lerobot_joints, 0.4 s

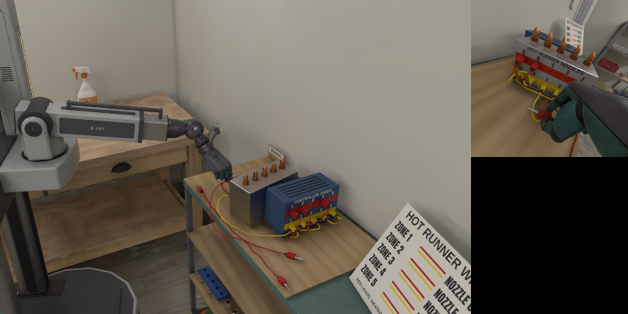R joints -2 81 70 -32 -53 81, 713 -37 932, 26 15 -95, 51 -86 1, 0, tips 16 37 121, 16 62 122, 7 32 69, -8 28 63, -17 31 55. Torso joints 704. Base. Camera 516 -1583 1884, 13 87 -48, 99 -14 1
{"j1.pos": -2.3, "j2.pos": 81.0, "j3.pos": 70.1, "j4.pos": -32.1, "j5.pos": -52.6, "j6.pos": 81.0, "grip.pos": 0, "thumb_x.pos": 15.8, "thumb_y.pos": 36.9, "thumb_z.pos": 121.2, "index_x.pos": 16.4, "index_y.pos": 62.1, "index_z.pos": 122.2, "middle_x.pos": 6.9, "middle_y.pos": 32.1, "middle_z.pos": 68.8, "ring_x.pos": -7.7, "ring_y.pos": 28.5, "ring_z.pos": 62.7, "little_x.pos": -17.0, "little_y.pos": 30.6, "little_z.pos": 55.4, "t1.pos": 703.6, "forward.pos": 0.0, "left.pos": 0.0, "turn_left.pos": 0.0}

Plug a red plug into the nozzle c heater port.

{"j1.pos": -3.0, "j2.pos": 81.5, "j3.pos": 78.7, "j4.pos": -33.9, "j5.pos": -56.2, "j6.pos": 86.4, "grip.pos": 0, "thumb_x.pos": 17.9, "thumb_y.pos": 52.9, "thumb_z.pos": 114.8, "index_x.pos": 18.8, "index_y.pos": 44.9, "index_z.pos": 117.1, "middle_x.pos": 6.9, "middle_y.pos": 32.1, "middle_z.pos": 68.9, "ring_x.pos": -8.2, "ring_y.pos": 28.7, "ring_z.pos": 61.6, "little_x.pos": -16.3, "little_y.pos": 30.6, "little_z.pos": 56.4, "t1.pos": 703.6, "forward.pos": -0.1, "left.pos": 0.0, "turn_left.pos": 0.0}
